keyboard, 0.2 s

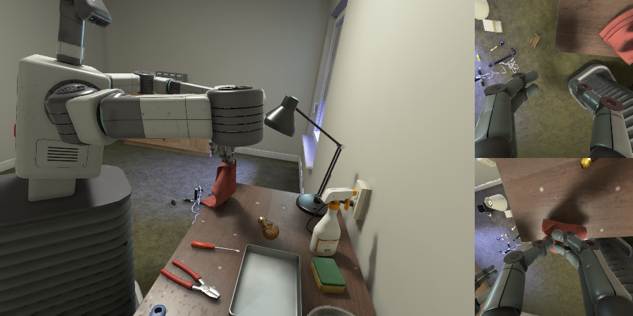R 3 333 876, 15 97 20, -30 23 -92, 0, tips 0 -9 146, 12 4 146, -12 5 146. L -71 384 1129, 7 100 -2, -17 -1 -99, 49, tips 0 34 145, 12 -32 147, -12 -32 147. Camera 1297, 3 35 94, 100 -9 0

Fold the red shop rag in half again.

R> a5 r36 w16 i1 e6 j1 L> x1
